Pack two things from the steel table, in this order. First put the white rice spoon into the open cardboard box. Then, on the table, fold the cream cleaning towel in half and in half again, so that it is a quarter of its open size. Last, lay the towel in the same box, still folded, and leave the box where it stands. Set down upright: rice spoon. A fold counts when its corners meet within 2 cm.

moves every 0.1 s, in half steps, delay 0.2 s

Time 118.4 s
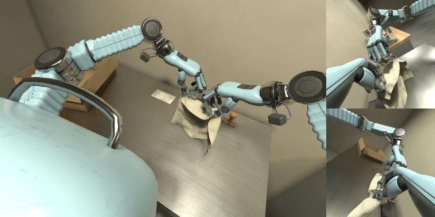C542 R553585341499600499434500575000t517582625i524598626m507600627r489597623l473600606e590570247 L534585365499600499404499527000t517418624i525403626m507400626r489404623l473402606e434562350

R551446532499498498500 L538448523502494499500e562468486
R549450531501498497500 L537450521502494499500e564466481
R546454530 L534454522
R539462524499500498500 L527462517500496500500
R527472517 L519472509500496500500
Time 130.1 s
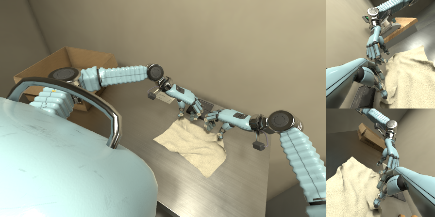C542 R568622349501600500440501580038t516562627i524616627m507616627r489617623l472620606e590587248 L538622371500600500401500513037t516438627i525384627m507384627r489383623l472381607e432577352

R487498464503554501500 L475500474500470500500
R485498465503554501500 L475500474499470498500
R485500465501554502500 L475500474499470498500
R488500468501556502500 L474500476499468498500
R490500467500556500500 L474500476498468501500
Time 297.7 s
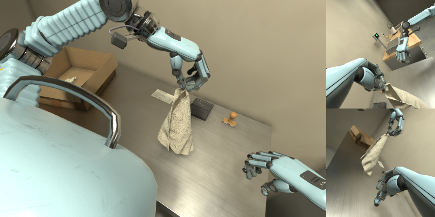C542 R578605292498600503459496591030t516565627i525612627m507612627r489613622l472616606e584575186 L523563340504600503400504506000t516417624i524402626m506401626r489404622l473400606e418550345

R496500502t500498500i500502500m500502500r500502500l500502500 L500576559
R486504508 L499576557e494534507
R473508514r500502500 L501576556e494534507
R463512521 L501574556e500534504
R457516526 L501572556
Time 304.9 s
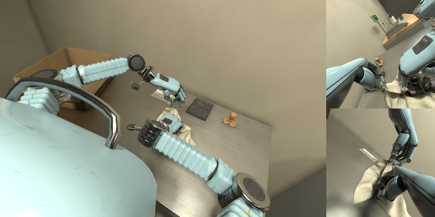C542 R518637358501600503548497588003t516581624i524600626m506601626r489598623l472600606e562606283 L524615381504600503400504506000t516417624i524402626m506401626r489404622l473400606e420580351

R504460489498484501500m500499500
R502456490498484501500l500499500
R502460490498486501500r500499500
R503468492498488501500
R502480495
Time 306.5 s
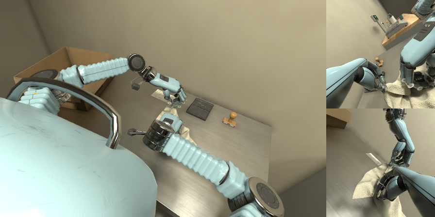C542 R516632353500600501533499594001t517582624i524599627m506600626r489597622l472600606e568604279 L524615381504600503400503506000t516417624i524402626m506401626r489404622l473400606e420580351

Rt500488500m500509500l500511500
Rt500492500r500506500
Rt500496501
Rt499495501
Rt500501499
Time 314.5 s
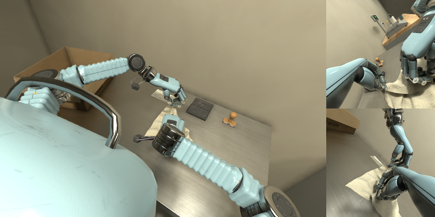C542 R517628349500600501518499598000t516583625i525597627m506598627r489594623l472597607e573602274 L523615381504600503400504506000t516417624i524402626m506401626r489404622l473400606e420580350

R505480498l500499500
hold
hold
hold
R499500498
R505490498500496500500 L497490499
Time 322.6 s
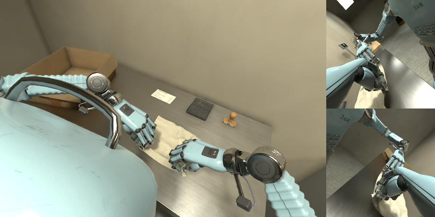C542 R530620309497600501414497551000t516583625i525597627m507598627r489593622l472595607e590606229 L491620333505600501415503552000t517417624i524402626m506401626r489404622l473400606e387577335

R533456512 L533456510499498498500
R505504498 L505504498
R477548486 L477548486
R464564483 L464564483e463500475
R461564486 L461564486e462500473
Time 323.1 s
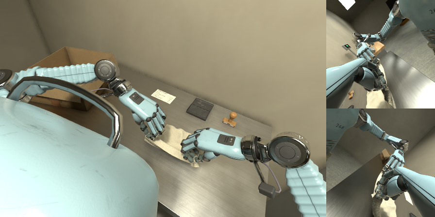C542 R536613311497600501414497552000t516583625i525597627m507598627r489593622l472595607e591600233 L497613335505600501415504552000t517417624i524402626m507401626r489404622l473400606e394577340

R457560491 L457558492e464500472
R453552497 L454552499
R452546501 L452548501
R458542503 L458542503501502502500
R465532504 L463532505501504502500
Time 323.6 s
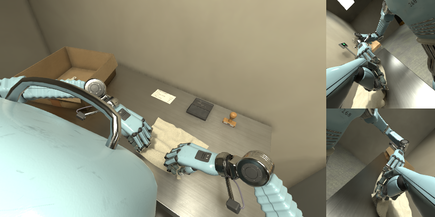C542 R525629309497600501414497552000t516583625i525597627m507598627r489593622l472595607e589610229 L486629333506600501414505552000t517417624i524402626m507401626r489404622l473400606e384577333

R474520505 L472520506
R486508502 L485510505
hold
hold
hold
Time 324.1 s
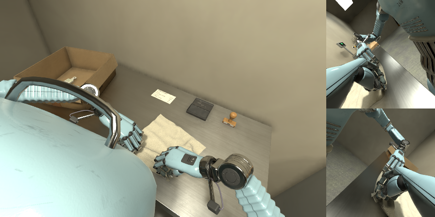C542 R517635310497600501414497552000t516583625i525597627m507598627r489593622l472595607e586615232 L478635334505600501415504553000t517417624i524402626m507401626r489404622l473400606e380576329

R500500500
R500502500501500502500 L500502500
R502510499502500505500 L500510500498500496500
R502514499502502505500 L498516501495500493500
R500510500503502503500
R499504498i499496499m500498500
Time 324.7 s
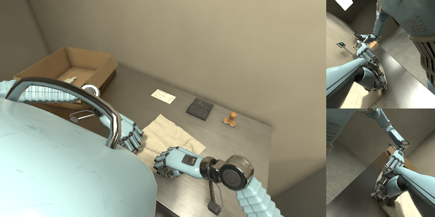C542 R518636310495600502414495552000t516583625i525597627m507598627r489593622l472595607e586616231 L479636334506600500415505553000t517417624i524402626m506401626r489404622l473400606e380577329

R503504497500498500500t501502500i499498500m500499500r500502500l500503500 L498502501
R505504498t500495501i500504500m500503500r500508500l500508500 L495502502t500499500
R507504497497498499500t500489502i500506500m500505500r500510500l500510500 L493502503501502502500i500501500
R507504495t500491501i500508500m500507500r500510500l500510499 L493502503m500499500
R507504497499498498500t500490500m500506500 L495502504t500503500i500499500m500498500r500497500l500497500
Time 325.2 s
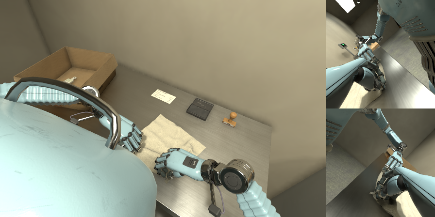C542 R518637310494600503415493552000t516583625i524598627m507599627r489596623l472599607e586617229 L478637335508600499416508553000t517417624i524401626m507401626r489404622l473400606e379578329

R507504497t500493501i500501500m500501500r500501500l500502500 L495502504t500510502i500494501m500494501r500491500l500492500
R507502497t500490503i500503500m500503500r500504500l500504500 L495502504503500501500t500512504i501491501m500492501r500488500l500488500
R507504497499498498500t500487501i500506500m500506500r500507500l500506500 L493502505t500514503i501488500m500490500r500488500l500488500
R507508497l500506500 L493504505501500502500t500514500i500492500
R507510497t500488500i500505500m500505500r500505500l500505500 L493506505t500512497m500496500r500496500l500496500
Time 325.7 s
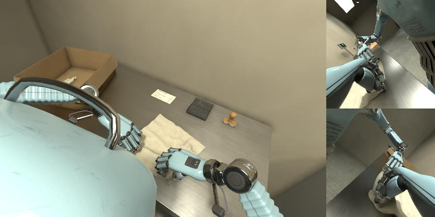C542 R520636309494600503414494550018t516572628i525606627m507606627r489606623l472609606e586616228 L477637335507600499416506554010t517422626i525396627m507395627r489395622l473392606e379577328

R507508497497500499500t501491498i500504500m500503500r500504500l500504500 Lt501502497i500499500r500498500
R509510496497498499500t501492496i500505500m500505500r500505500l500505500 L499504503500502500500t501499498
R507508497t502502495 Lt501499499
R507504495500498500500t501498497i500505500m500506500r500505500l500505500
R505504496m500504500 Lt499502502
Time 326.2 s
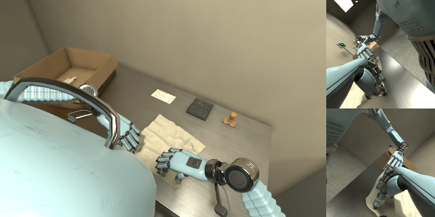C542 R521637309496600501413496549038t517560627i525615627m507614627r488616623l472618606e587615228 L475637336506600500416506554028t517432624i525388627m507388627r489387622l472384606e379577328

R505502498499500498500t499485499i500504500m500504500r500504500l500504500 Lt498505503
R505502498t498482499 Lt498505503
R504502498t498480499 Lt500501498
Rt497481498 Lt501496496
Rt497481498 Lt501496497
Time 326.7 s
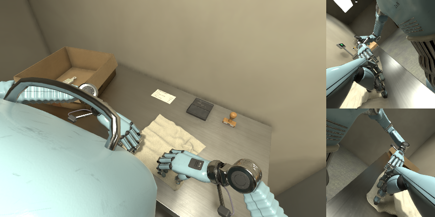C542 R523637308497600501413496549038t518566626i525621627m507621627r488622623l472625606e587615227 L475637336506600500416505555032t516436628i525388627m507388627r489387622l472384606e379577328

Rt497483497
Rt498484497 Lt499506500
Lt499509501
Lt499509502
hold
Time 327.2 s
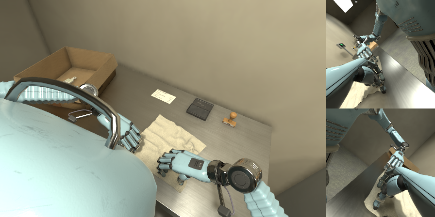C542 R523637308497600501413497549048t516557627i525621627m507621627r488622623l472625606e587615227 L475637336507600500416506555021t517425625i525388627m507388627r489387622l472384606e379577328

hold
R502482499t499495498i500496500m500496500r500496500l500497500 L502476499
R503460503500502500500t500503499l500496500 L508456494
R518452516500510500500t500505499 L534458478501498502500
R536458532497518499500t500502500r500494500l500493500 L560474463500498504500
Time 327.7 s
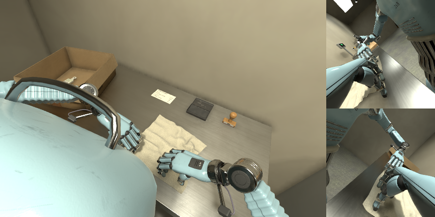C542 R523635308497600501413497549049t516555628i525620627m507620627r488621623l472624606e587614228 L475635336507600500416506555030t516434627i525388627m507388627r489387622l472384606e379577328

R556476548497524497500t500501500r500499500l500499500 L579488452500498504500e542522541
R566490556498530496500r500501500 L584496448502496504500
R569498557498532496500 L585496445502496504500
R571500556498532495500 L586496443502496504500
R570498559498532495500 L587498444502496504500
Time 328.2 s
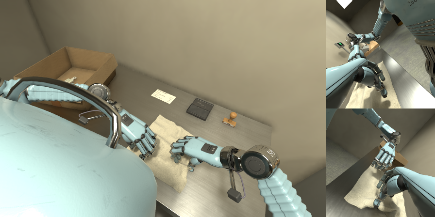C542 R534627317499600499423500564040t516561627i525617627m507618627r488617623l472619606e590607231 L491629326502600501415502553030t516434627i525388627m507388627r489387622l472384606e388579336

R570500559498532496500 L585498445502496504500
R566502556498532496500 L582496447502496504500e599506537
R558508549498528496500 L576498449501496502500e593504529
R537522530498516496500 L553510466500498500500e564510516
R514530511501506497500 L527522482500500500500
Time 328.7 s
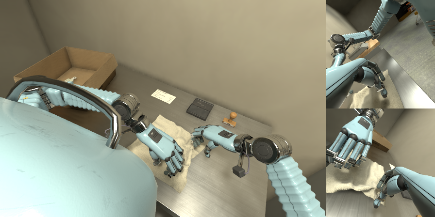C542 R553627333501600495445504583040t516561627i525617627m507617627r488617623l472620606e590604237 L514629312496600502413496550030t516434627i525388627m507388627r489387622l472384606e412584349

R501522502 L509516492
L501506497
hold
hold
R500502500 L500502500
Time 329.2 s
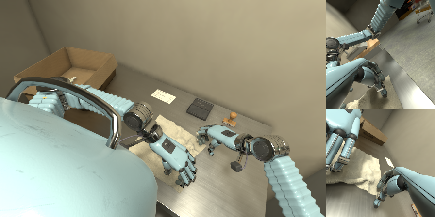C542 R558632337502600495452505587040t516561627i525617627m507617627r488617623l472620606e589605238 L522632307495600502413495549030t516434627i525388627m507388627r489387622l472384606e422586351

R500516500 L500514500
R499528498 L498520501500498500500
R497526499 L498512501
R498518501 L500504500
R500512500
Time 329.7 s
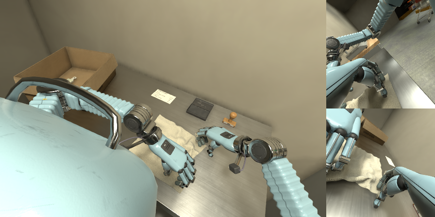C542 R558635337502600495452506587040t516561627i525617627m507617627r488617623l472620606e589607237 L522634307495600502413495549030t516434627i525388627m507388627r489387622l472384606e422588351

hold
hold
R501506497i500501501 L500502500
Rm500501501
R502506499i501502501 L500502500
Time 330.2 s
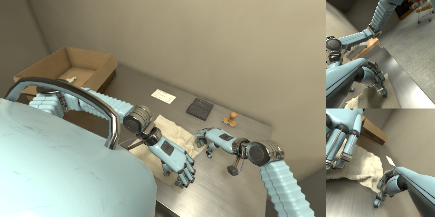C542 R558637337502600496452504587039t516561627i525616627m507617627r488617623l472620606e588608237 L522635307496600502413495548030t516434627i525388627m507388627r489387622l472384606e422588351

R506506504
R511506510i500501501 L500502500
R516506517m499500501 L500502500
R520506520 L500502500
R520506522i500501501 L500502500
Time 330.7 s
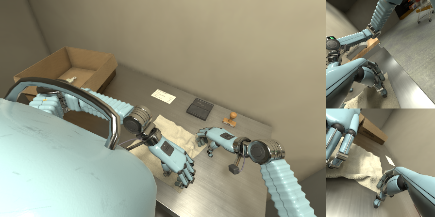C542 R559637339502600496451504587040t516561627i525617627m507617627r488617623l472620606e588608238 L522635307496600502413495548030t516434627i525388627m507388627r489387622l472384606e422589350

R520506520 L500504500
R518506516
R515508513i500501501
R510508509m501501500
hold
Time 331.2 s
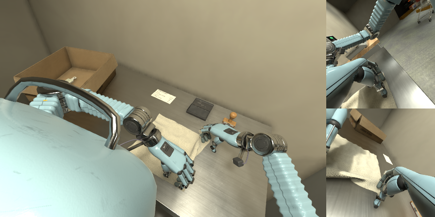C542 R564637344502600496451505587040t516561627i525617627m506617628r488617623l472620606e587608243 L522636307496600502413495548030t516434627i525388627m507388627r489387622l472384606e422589350

hold
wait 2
R500496500 L500490500
R503486501498500496500 L504480500502500499500
R518486505502498490500 L527484492510502498500
R529492507505494482500i500499499 L547494482517502495500
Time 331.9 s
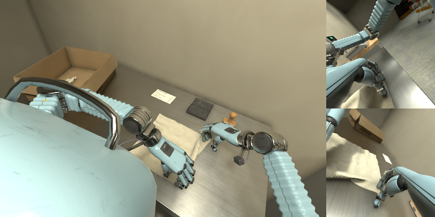C542 R565636345502600495452505587040t516561627i525618628m507618627r488617623l472620606e587607244 L522635307496600502413495548030t516434627i525388627m507388627r489387622l472384606e422589351

R524500505505494487500 L537500486
R508500503
hold
L497498499502500499500
hold
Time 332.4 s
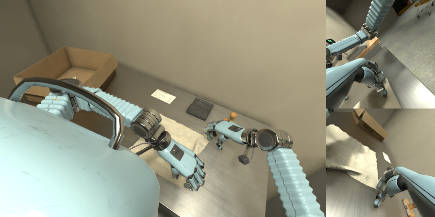C542 R570635346511599499449507586040t516561627i525617627m507618628r488617623l472620606e588605245 L529633305498599510413493549030t516434627i525388627m507388627r489387622l472384606e431588352

hold
R499500498 L500502500
R501510497 L500512500
R502520499 L500516500
R500520500m500499500
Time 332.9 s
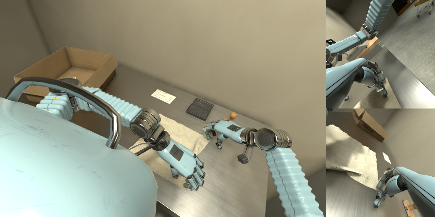C542 R570635346511599499449507586040t516561627i525617627m507618628r488617623l472620606e588605245 L529633305498599511413493549030t516434627i525388627m507388627r489387622l472384606e431588352

R500514500 L499500498
R501512497 L500500500
R501510497 L500504500
Ri500502502
Ri500503502 L500502500
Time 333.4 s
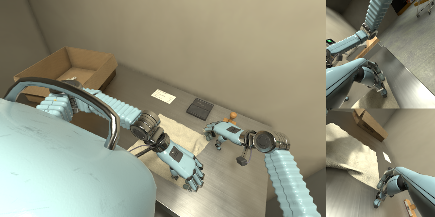C542 R570637346510599500449506586039t516561627i525616626m507617628r488617623l472620606e587607244 L529635305498599511413493549030t516434627i525388627m507388627r489387622l472384606e431589351

L501504502
R502510499i500503502
R503510503i500503502 L500502500
R507510506 L500504500
R508510509i500503502
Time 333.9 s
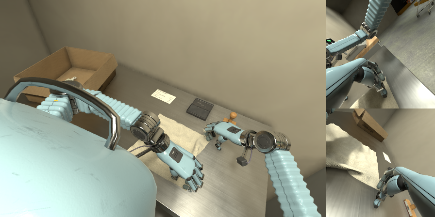C542 R570637346510599500449505586039t516561627i525616627m507617628r488617623l472620606e587607244 L529636305498599511413493549030t516434627i525388627m507388627r489387622l472384606e431590351

R508510509i500503501 L499504503
R508510508i500503501 L499506503i500500501
R508510508
hold
hold
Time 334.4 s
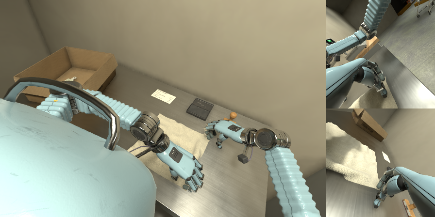C542 R571636348510599500449506586040t516561627i525617628m507617628r488617623l472620606e587606247 L529636305499599511413493549030t516434627i525388627m507388627r489387622l472384606e430590351

hold
Li500499501
hold
R504506498i500501500r500496500l500496500 L499500503t500504500i500495501m500496500r500496500l500496500
R502492499t500503500i500498500m500499500r500494500l500495500 L499478503i500494501
R502474499t500506500i500496500m500498500 L498456505500498500500i500494501
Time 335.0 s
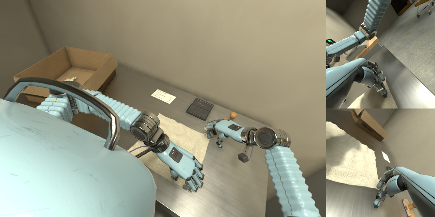C542 R572636349510599500449506586040t516561627i525618628m507617628r488617623l472620606e587606247 L529636305499599511413494549030t516434627i525388627m507388627r489387622l472384606e430590351

R499454498500502500500t500508499i500494499m500497499r500498500 L487444521499488498500t500502500i500498500
R493448494500508500500t500498500i500501500m500500499r500505500l500504500 L473448543497474499500i500501499
R486460489501522502500i500502500m500501500 L457468567496460500500
R483476481502534504500 L448488580496452500500
R481490476502538505500 L444494586495448498500
